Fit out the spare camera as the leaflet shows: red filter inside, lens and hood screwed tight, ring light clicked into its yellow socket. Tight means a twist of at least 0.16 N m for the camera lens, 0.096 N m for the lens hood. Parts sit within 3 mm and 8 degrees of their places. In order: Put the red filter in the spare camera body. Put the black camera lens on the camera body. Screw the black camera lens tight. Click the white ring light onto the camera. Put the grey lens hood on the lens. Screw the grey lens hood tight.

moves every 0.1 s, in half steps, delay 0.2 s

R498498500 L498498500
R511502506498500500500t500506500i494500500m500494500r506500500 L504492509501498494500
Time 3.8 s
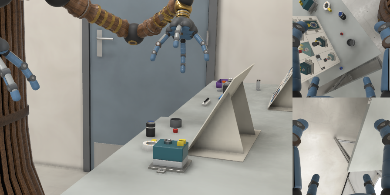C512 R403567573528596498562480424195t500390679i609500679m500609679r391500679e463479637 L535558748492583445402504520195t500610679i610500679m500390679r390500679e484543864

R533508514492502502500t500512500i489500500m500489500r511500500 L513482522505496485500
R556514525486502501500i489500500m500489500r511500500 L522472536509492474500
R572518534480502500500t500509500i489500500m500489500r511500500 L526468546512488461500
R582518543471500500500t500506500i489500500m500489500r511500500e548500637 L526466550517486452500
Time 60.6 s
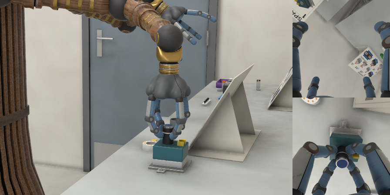C512 R519600610500600500553500415036t500473678i528501678m500529678r473501678e478507704 L554542780576564486438577514195t500610679i610500679m500390679r390500679e473529885

R498498500500496500500t500499500r498499500
R498498500500464500500r498499501
R498500498500428500500t500499501
R498500498500412500500
R498498498500408500500
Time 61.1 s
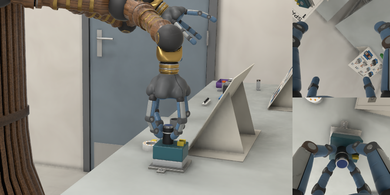C512 R519600610500600500563500423039t500471678i530501678m500530678r471500678e478507704 L554542780576564486438577514195t500610679i610500679m500390679r390500679e474529885

R498498498500408500500
R498500498500408500500
R498500498500408500500
R498498498500410500500
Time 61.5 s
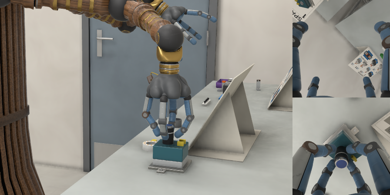C512 R519600610500600500598500482040t500470679i530501678m500530678r470500679e478507704 L554542780576564486438577514195t500610679i610500679m500390679r390500679e474529885

R496498499500410500500
R496498499500408500500
R498498498500408500500
R498500498500410500500
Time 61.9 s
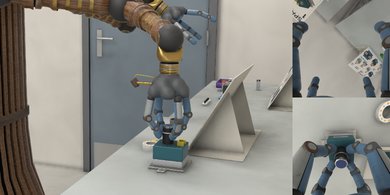C512 R519600610500600500586500551040t500470679i530501678m500530678r470500679e478508704 L554542780576564486438577514195t500610679i610500679m500390679r390500679e473529885

R498500498500418500500t500505500i497499501m500496501r505500500
R498498500500440500500t500506500i491499501m500491501
R498498500500464500500t500506499i494500500m500495500r505500499
Rt500506499i494500499m500493499r506500499
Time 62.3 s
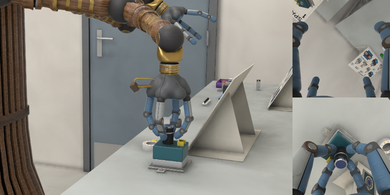C512 R519600610500600500534500594039t500471679i529500679m500530679r470500679e477509703 L554542780576564486438577514195t500610679i610500679m500390679r390500679e473529885

Rt500505498i495500497m500494497r506501497
R498500498500500498500t500509495i489500494m501487493r513501494
Rt500511494i485500492m501484491r516501492
R498498498500500500500i486500493m500484492r515500493
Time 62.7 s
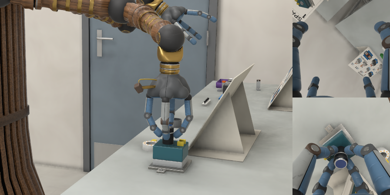C512 R519600610499600500519500598030t500475680i524500679m500525680r474500679e477509704 L554542780576564486438577514195t500610679i610500679m500390679r390500679e473529885

R498498498500514500500t500513493i482500490m500480489r519500490
R496498499500550500500t500515492i480500489m500478488r521500489e499506496
R496498499500578500500i479500488m499477487r522500488
R498498498500588500500t500517490i477500486m499475485r524500486
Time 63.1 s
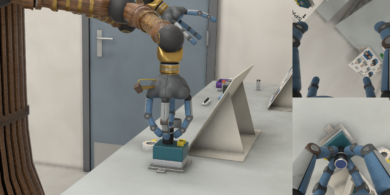C512 R519600610500600500523500597028t500476679i523500678m500524679r475500679e477509704 L554542780576564486438577514195t500610679i610500679m500390679r390500679e473529885

R496498499500588500500t500519489i474500484m499472483r527499484
R496496499500588500500i473500484m499471483
R498496498502590500500
R496496499502590500500
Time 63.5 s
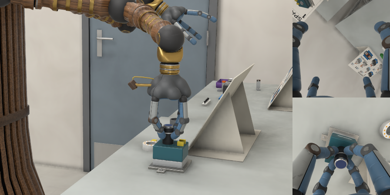C512 R519600610500600500577500564027t500477678i523500678m501524679r476501678e477508704 L554542780576564486438577514195t500610679i610500679m500390679r390500679e473529885

R496496499500588500500
R496496499500588500500
R496496499500584500500
R496496499500574500500i473502484m497471482r527497484e499506496
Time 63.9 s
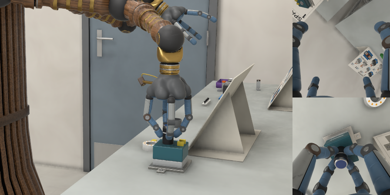C512 R519600610500600500600500500027t500477678i523500678m501524679r476501678e478507704 L554542780576564486438577514195t500610679i610500679m500390679r390500679e473529885

R496496499500562500500
R496498499500554500500m493471482r526495484
R496496499500540500500
R496496499500520500500i473507483m490471482r525491484
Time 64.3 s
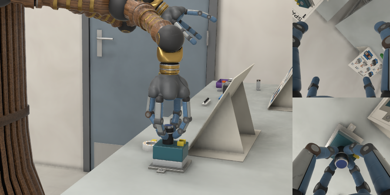C512 R519600610500600500584500446027t500477678i523498678m504524679r477503678e478506703 L554542780576564486438577515195t500610679i610500679m500390679r390500679e473529885

Ri473509484m488471483r525489485
Ri473511484r526487484
R496496499500502500500m487472482
Ri474512484m486472482r526486484
